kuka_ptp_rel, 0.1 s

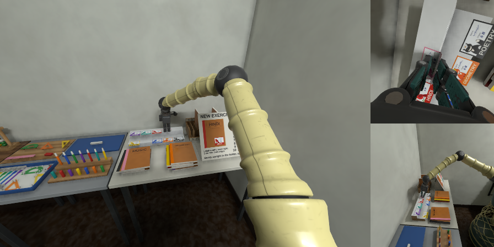R joints 123 26 27 73 -52 -52 132, 965 -345 92, 23 -8 -97, -92 31 -24, 15. Torso joints 490. Base. Head -29 28. Camera 131 -45 607, 77 -43 -47, -48 -88 0

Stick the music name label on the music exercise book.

PTP_REL {A1 -1.47, A2 0.06, A3 1.31, A4 -2.64, A5 2.36, A6 -3.72, A7 -2.52}
